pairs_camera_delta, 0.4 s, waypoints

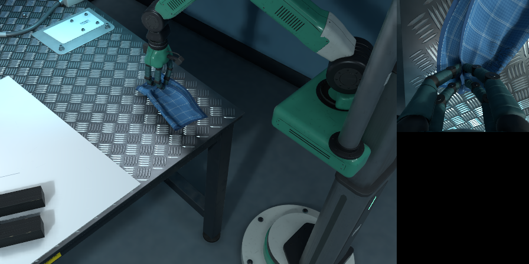R -129 -164 1483, -4 68 73, -48 62 -62, 0, tips 18 -8 148, 18 8 149, -18 9 149, -18 -6 149. Camera 1827, 2 -66 -75

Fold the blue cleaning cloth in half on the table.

position x=+9 y=-18 z=-10 rotation rx=-10.2 ry=-3.1 rz=+9.5 thumb thumb_x=+0 thumb_y=+12 thumb_z=-5 index index_x=+0 index_y=-17 index_z=-7 middle middle_x=+0 middle_y=-19 middle_z=-8 ring ring_x=+0 ring_y=+15 ring_z=-7
